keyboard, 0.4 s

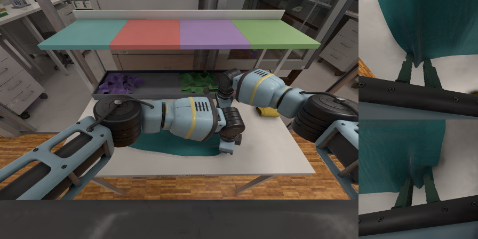R 208 517 458, 0 100 -1, 0 1 100, 23. L 209 514 255, 25 97 7, 31 -15 94, 22. Base. Head 0 52. Camera 1334, 0 78 62, 100 0 0

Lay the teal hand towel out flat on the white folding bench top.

R> w8 z15 L> a3 r1 s7 z16
